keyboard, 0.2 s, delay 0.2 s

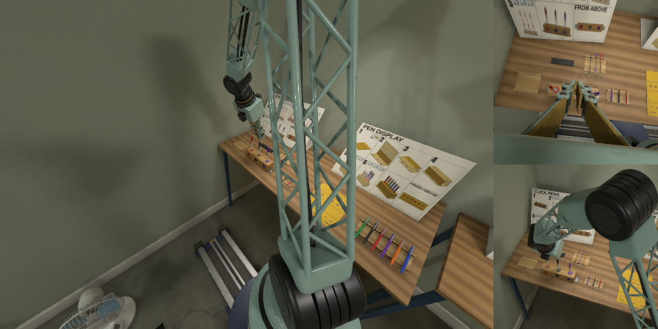R 75 491 781, 33 91 26, 63 0 -78, 3. Camera 684, 0 67 74, 100 0 0

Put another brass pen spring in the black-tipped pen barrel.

> f4 x3
